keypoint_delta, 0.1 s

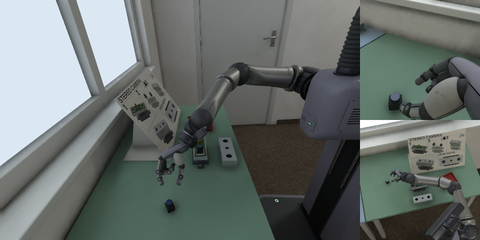R -66 389 345, -5 75 -66, -100 0 7, 21, tips 13 16 104, 12 63 105, 6 37 62, -8 34 55. Base. Camera 458, -5 49 87, 100 10 0

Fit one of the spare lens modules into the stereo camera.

R498506491498499501507499499t500500500i500500500m500500500r500500500 B500500500
